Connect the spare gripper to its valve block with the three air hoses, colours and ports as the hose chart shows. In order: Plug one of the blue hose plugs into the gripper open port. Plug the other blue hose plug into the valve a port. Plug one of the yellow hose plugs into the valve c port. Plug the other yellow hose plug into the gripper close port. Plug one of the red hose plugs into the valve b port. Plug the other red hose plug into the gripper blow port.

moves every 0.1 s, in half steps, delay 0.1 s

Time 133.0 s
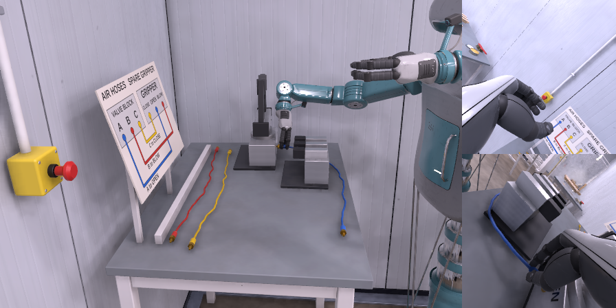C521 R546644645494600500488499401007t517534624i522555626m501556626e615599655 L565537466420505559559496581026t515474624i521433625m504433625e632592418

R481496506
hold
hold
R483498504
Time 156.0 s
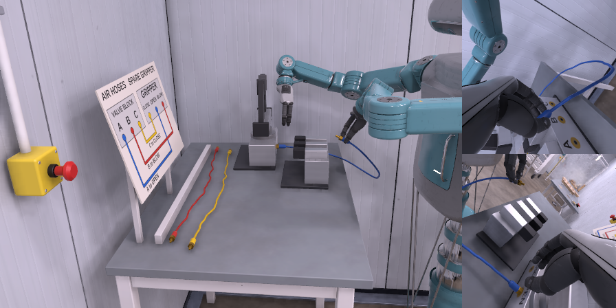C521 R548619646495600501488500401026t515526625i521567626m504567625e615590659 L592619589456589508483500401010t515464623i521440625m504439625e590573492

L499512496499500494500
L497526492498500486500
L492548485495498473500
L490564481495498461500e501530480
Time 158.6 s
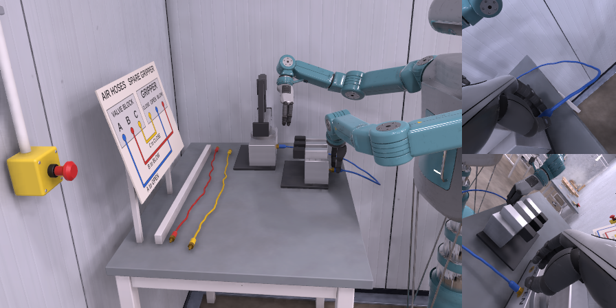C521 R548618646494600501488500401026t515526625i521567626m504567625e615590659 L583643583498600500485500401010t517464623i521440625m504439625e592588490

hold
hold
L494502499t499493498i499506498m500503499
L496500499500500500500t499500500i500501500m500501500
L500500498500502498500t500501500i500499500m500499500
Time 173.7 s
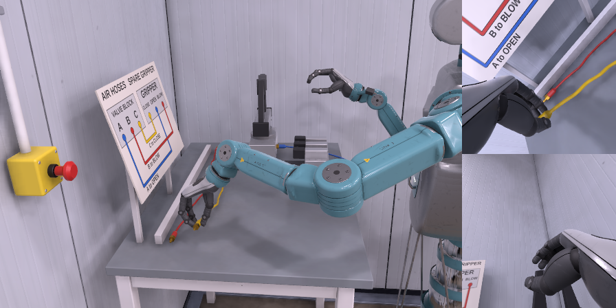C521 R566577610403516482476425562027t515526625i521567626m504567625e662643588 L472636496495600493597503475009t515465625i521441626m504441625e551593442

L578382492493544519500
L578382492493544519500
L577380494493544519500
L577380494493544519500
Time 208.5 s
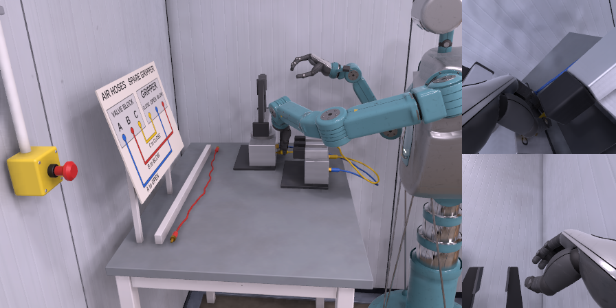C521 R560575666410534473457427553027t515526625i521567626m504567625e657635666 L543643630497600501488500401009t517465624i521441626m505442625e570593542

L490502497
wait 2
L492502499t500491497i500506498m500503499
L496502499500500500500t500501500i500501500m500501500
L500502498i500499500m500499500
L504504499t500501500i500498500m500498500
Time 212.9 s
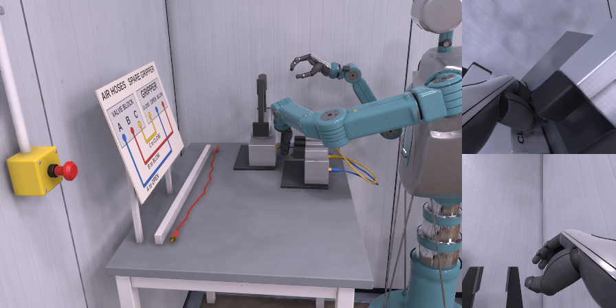C521 R560575666410534473457427553027t515526625i521567626m504567625e657635666 L544644629495600500488500401000t515459624i521448625m504450625e569593540

L510448517501500504500t500512500i501486501m500491499
L517428528501500510500t500515500i501486501m500486500
L523416537501500520500i499489500m500488501
L527416544503500525500t500506500
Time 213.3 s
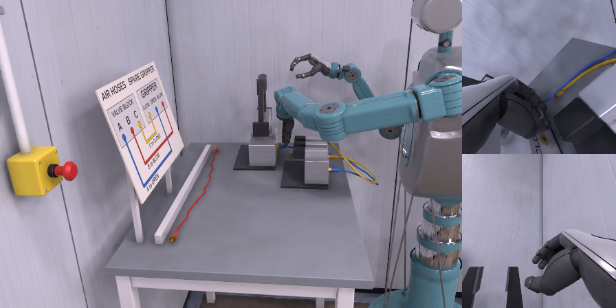C521 R559575666410534473457427553027t515526625i521567626m504567625e657635666 L546632633490600501488500401018t515470624i522436626m504438624e568589541

L522434535503502523500
L515456524502502516500i500499500
L507480511
L501492504
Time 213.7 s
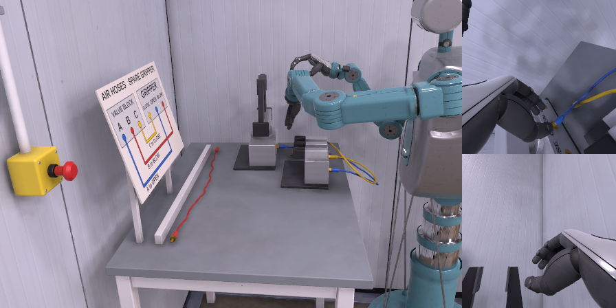C521 R560575666410534473457427553027t515526625i521567626m504567625e657635666 L550620640476597503487500401026t515474624i521433625m504433625e567581544

hold
hold
hold
L508506497501504496500
L521510497499508492500e499502496
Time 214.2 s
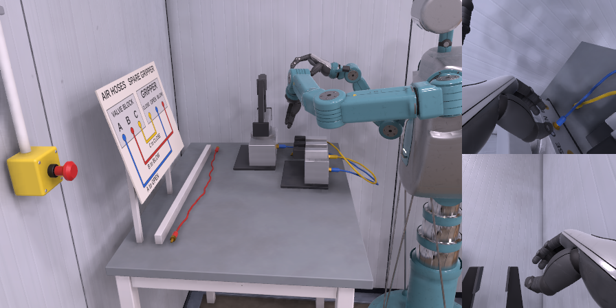C521 R560575666410534473457427553027t515526625i521567626m504567625e657635666 L550619640476597503487500401026t515474624i521433625m504433625e568581545

L539518493496518485500
L554524491494526481500
L564530488493530477500
L562528488493530475500
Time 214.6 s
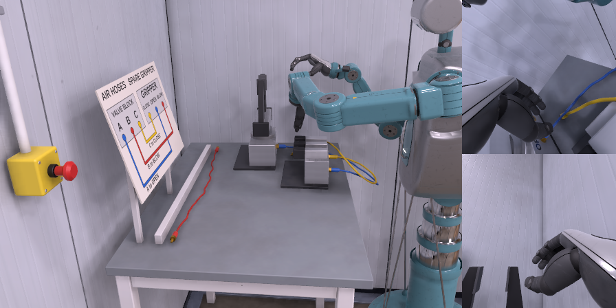C521 R560575666410534473457427553027t515526625i521567626m504567625e657635666 L559624638487599503473499404026t515474624i521433625m504433625e568583544

L547522492494522481500
L531514496496514487500
L514506498
hold
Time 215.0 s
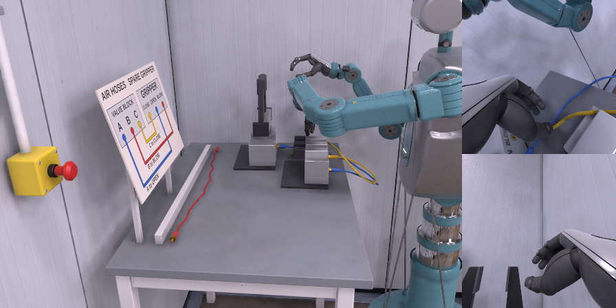C521 R560575666410534473457427553027t515526625i521567626m504567625e657635666 L568627636500600500459500409026t515474624i521433625m504433625e569587546

hold
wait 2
L500510500500502498500t500499500i500501500m500501500
L502520500499504496500t501495499i500504499m500502499
L502534498497506496500t500499500i500501500m500501500
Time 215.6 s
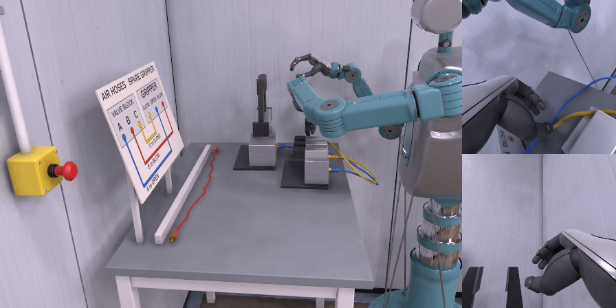C521 R560575666410534473457427553027t515526625i521567626m504567625e657635666 L569629636501600500458500409025t515473624i521433625m504433625e569588546

L502544498497506496500t500495499i500503499m500502499
L500548498499506496500t500501501i500500501m500501501
L500542498499504496500t500499500i500501500m500501500
L501530496t500495499i500504499m500502499
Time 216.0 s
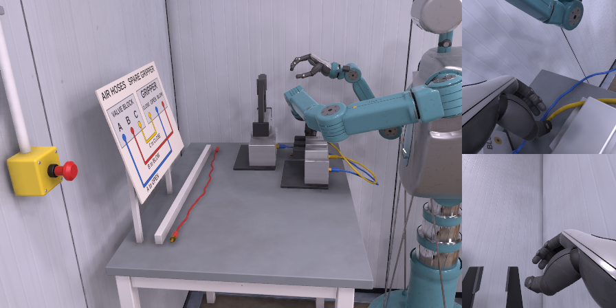C521 R560575666410534473457427553027t515526625i521567626m504567625e657635666 L569638636504600498455500411020t515470624i521436625m504435625e571592548

L501518496t500500501i500501500m500501500
L498508498i500499500
Lt500503501
hold
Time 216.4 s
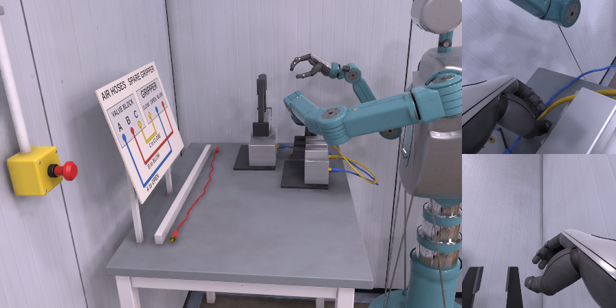C521 R560575666410534473457427553027t515526625i521567626m504567625e657635666 L569641635505600497454500411019t515470625i521436625m504436625e572594548

Lt500496500i500502501m500503500
Lt500494500i500504501m500505500
Li500505500m500505500
Lt500494500i500507500m500505500
Lt500495500i500507500m500505500
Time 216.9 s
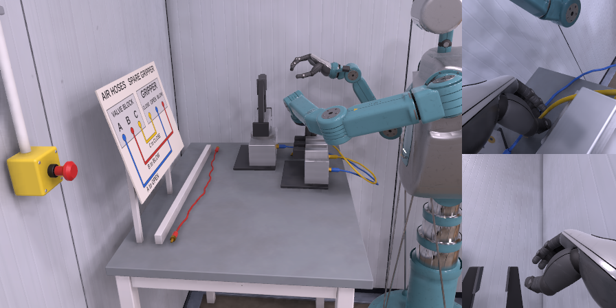C521 R560575666410534473457427553027t515526625i521567626m504567625e657635666 L569641635505600497454500411011t515466625i521439626m504440625e572594548

Lt500495500i500506500m500505500
Lt500494499i500507499m500506499
Lt500493500i500507499m500507499
Lt500493499i500506499m500507499
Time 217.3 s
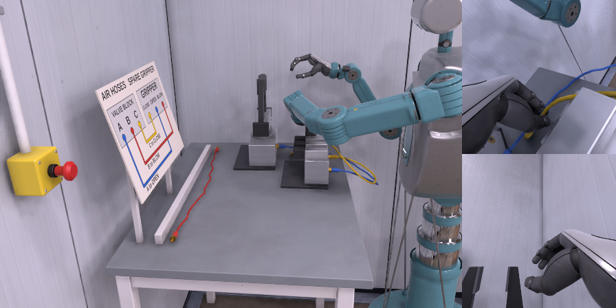C521 R560575666410534473457427553027t515526625i521567626m504567625e657635666 L569641635505600497454500411001t516462625i521447626m504444626e572594548

Lt500497499i500506498m500507499
Lt500495498i499504499m500504498
Lt500489496i499507497m500505497
Lt501484495i499509497m501505497
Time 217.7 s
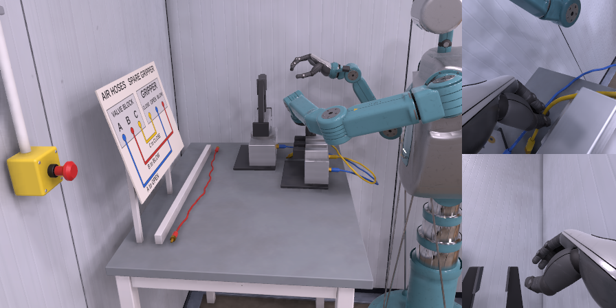C521 R560575666410534473457427553027t515526625i521567626m504567625e657635666 L569641635505600497454500411000t515463626i522449626m504447627e572594548

Lt501481494i499511496m501507496
hold
hold
hold
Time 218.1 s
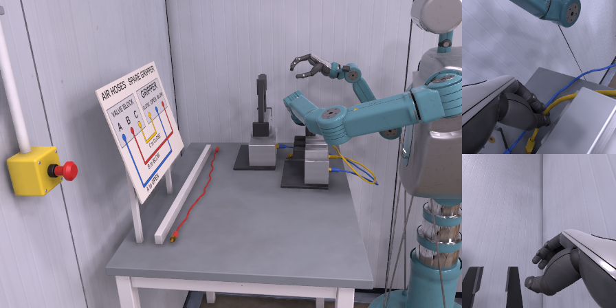C521 R560575666410534473457427553027t515526625i521567626m504567625e657635666 L569641635505600497454500411000t516461626i522450625m504446627e572594548

hold
hold
L500494500t501480493i498511496
L502484500502498502500m501508496
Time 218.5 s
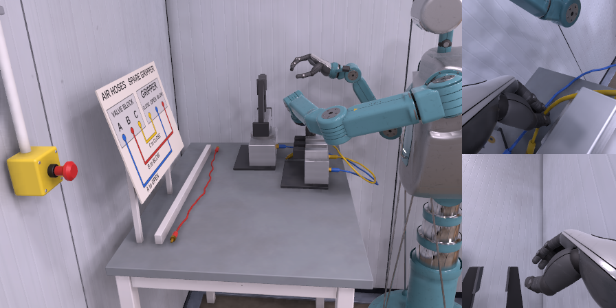C521 R560575666410534473457427553027t515526625i521567626m504567625e657635666 L569641635505600497454500411000t516461626i522450625m504447626e572594548

L502468500503496504500t501479492i498512495e487480488
L504452501503494508500
L506432501504492513500m500508496
L507418495506490515500i497511495
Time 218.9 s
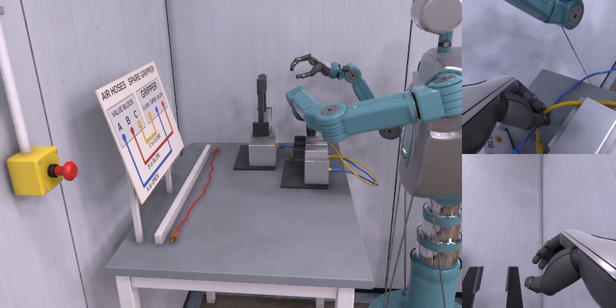C521 R559575666410534473457427553027t515526625i521567626m504567625e657635666 L569635636501600499457500410000t516460625i523451625m505447626e570591546

L509404489509488521500
L512396481511488526500
L515390476510488530500
L514392468510488532500e487430462
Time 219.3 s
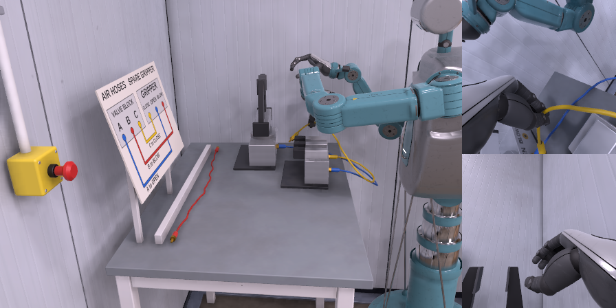C521 R559575666410534473457427553027t515526625i521567626m504567625e657635667 L571616634486599505464500407000t515460625i521450625m504447626e566581540

L510404453510488530500e488434450
L502422436509488527500
L493446416507488525500
L485462401505488521500
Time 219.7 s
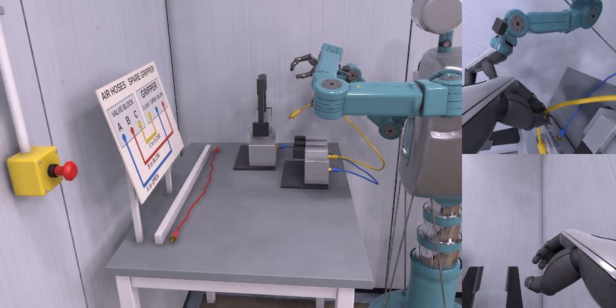C521 R560575666410534473457427553027t515526625i521567626m504567625e657635666 L572596624465593510473500404000t515459625i521450625m504447626e564568530

L480478391504488519500
L477488384502488516500
L472502386502490514500
L468514391500492512500
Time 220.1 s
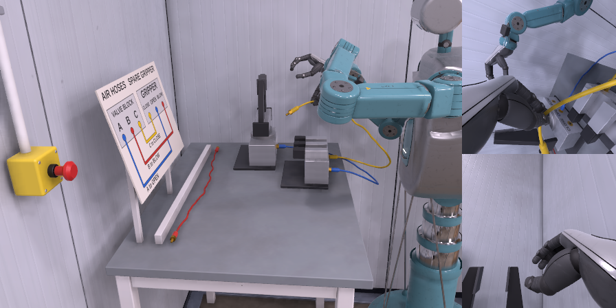C521 R560575666410534472457427553027t515526625i521567626m504567625e657635667 L568590602451586510481500402000t515459625i521450625m504447626e565566508

L460532400501494508500
L456550406499496506500e555528388
L451562411e564522393
L449568413
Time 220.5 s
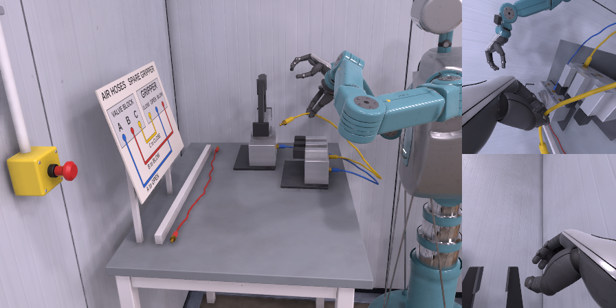C521 R560575666410534472457427553027t515526625i521567626m504567625e657635667 L560596581444583509485501401000t515459625i521450625m504447626e574572484

L448572415500500502500
L448574417
L448576419499498504500
L449580423
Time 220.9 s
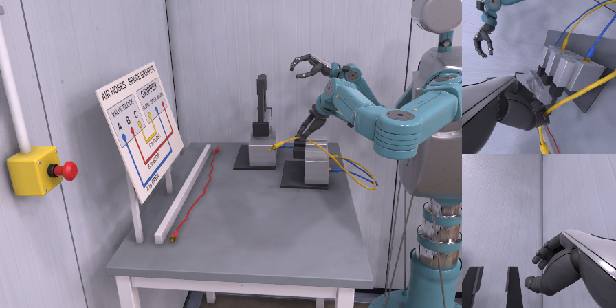C521 R560575666410534473457427553027t515526625i521567626m504567625e658635666 L549610563443582509485500401000t515459625i521450625m504447626e588575467

L453586429
L456590436
L463594445
L468592453
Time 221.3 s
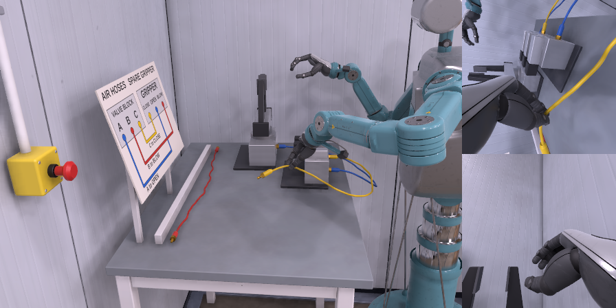C521 R560575666410534473457427553027t515526625i521567626m504567625e658635666 L539628549442581508486500401000t515459625i521450625m504447626e597576460

L476584465
L483572476
L492556485
L497542492
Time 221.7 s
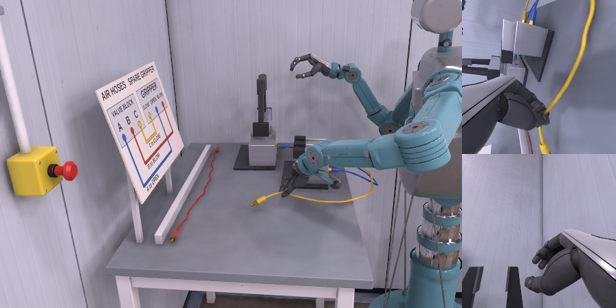C521 R559575666410534473457427553027t515526625i521567626m504567625e657635666 L534645541442581508486500401000t515459625i521450625m504447626e597580460

L501526496
L500514498
hold
L500502500
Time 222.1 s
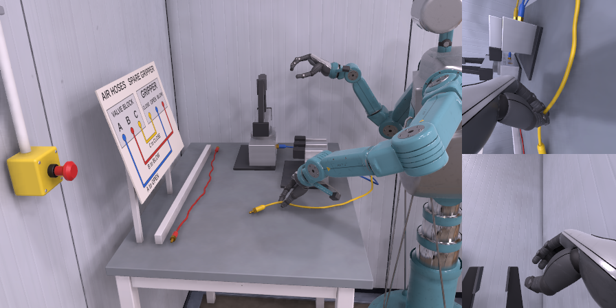C521 R559575666410534473457427553027t515526625i521567626m504567625e657635666 L533652540442581508486500401000t515459625i521450625m504447626e596582461

hold
L500500500500502500500
hold
hold
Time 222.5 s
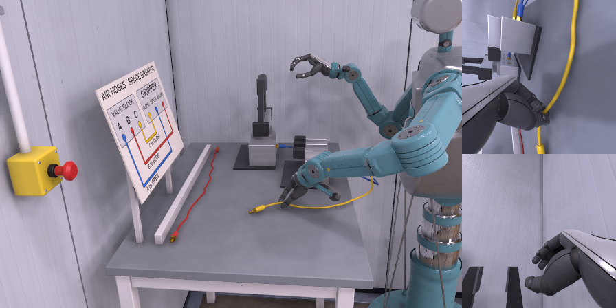C521 R560575666410534473457427553027t515526625i521567626m504567625e658635666 L533652540442581508486500401000t515459625i521450625m504447626e596582461

hold
L500504500t502484494i499509496m500506497
L500508500t501496497i500499499m500498498
L500508500t500510499i500484501m500489499
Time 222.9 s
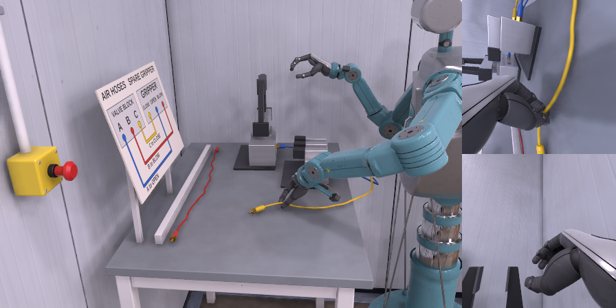C521 R560575666410534473457427553027t515526625i521567626m504567625e658635666 L533652539442581508486500401000t515459625i521450625m504446626e596582461

L500500500t500515500i500483501m500487499
L500484500t500516500i499484500m500488500
L500466500t500509500i500492499m500494500
L500444500t500503500i500498499
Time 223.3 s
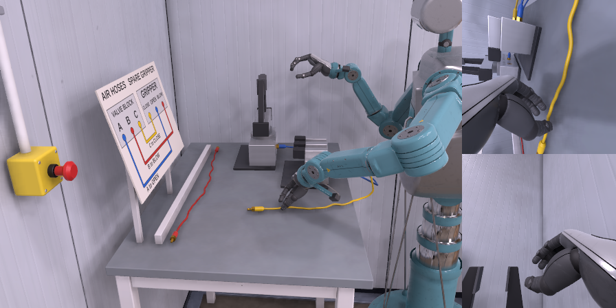C521 R559575666410534473457427553027t515526625i521567626m504567625e658635666 L533651539442581508485500401025t515473624i521433626m504433625e596582461

L500432500
L502440502
L500456500
L498476500
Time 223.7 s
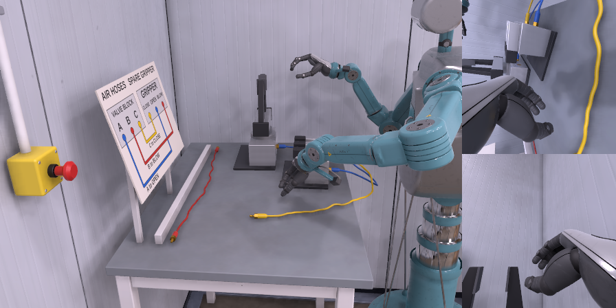C521 R560575666410534473457427553027t515526625i521567626m504567625e658635666 L534639540442581508485500401027t515474624i521432625m504432625e598578459

L500492500
hold
hold
hold
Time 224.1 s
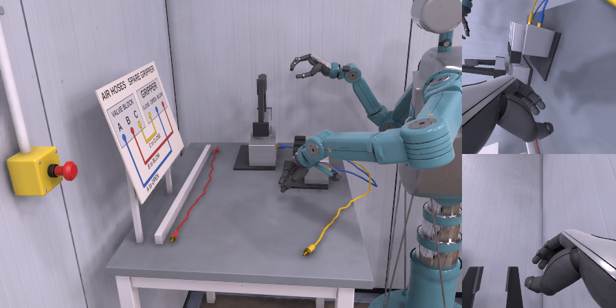C521 R560575666410534473457427553027t515526625i521567626m504567625e658635666 L533637540442581508485500401027t515474624i521432625m504432625e599577459

hold
hold
hold
hold
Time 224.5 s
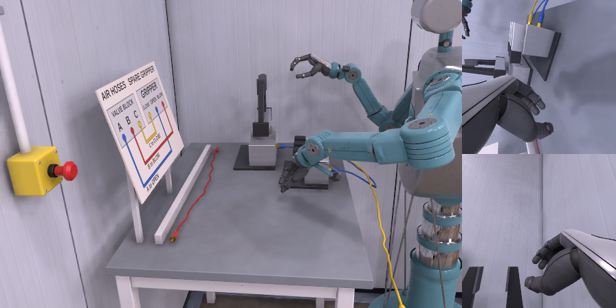C521 R560575666410534473457427553027t515526625i521567626m504567625e658635666 L533637540442581508485500401027t515474624i521432625m504432625e599577459

hold
hold
hold
hold
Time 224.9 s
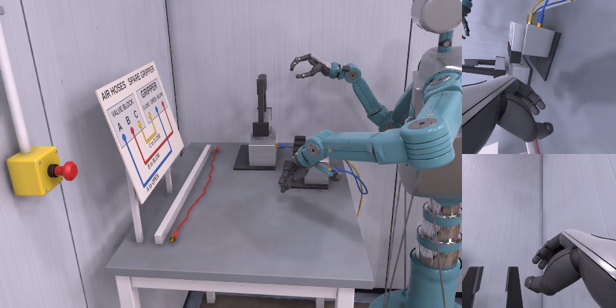C521 R560575666410534473457427553027t515526625i521567626m504567625e657635666 L533637540442581508486500401027t515474624i521432625m504432625e599577459

hold
hold
hold
hold
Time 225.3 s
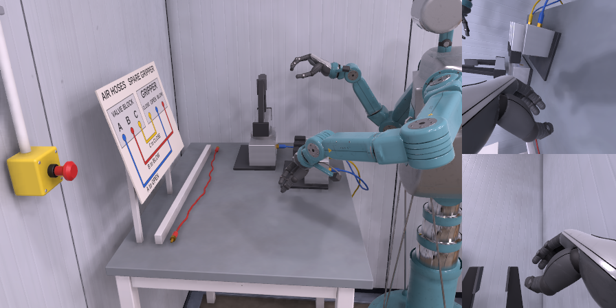C521 R560575666410534473457427553027t515526625i521567626m504567625e658635666 L533637540442581508486500401027t515474624i521432625m504432625e599577459

hold
hold
hold
hold
